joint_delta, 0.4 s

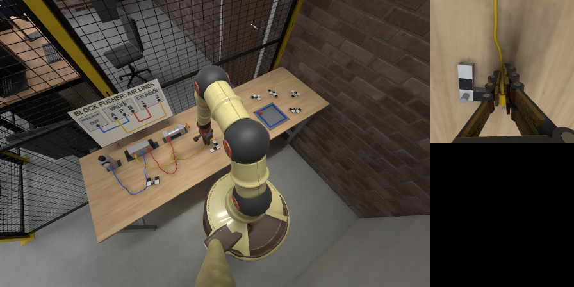R joints 12 29 51 86 -16 13 87, 510 -117 20, 2 -7 -100, 99 11 1, 5. Torso joints 412. Base. Camera 33 153 1035, 38 -27 -88, -57 -82 0

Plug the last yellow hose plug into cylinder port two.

R497500496498503508500495 B500500500
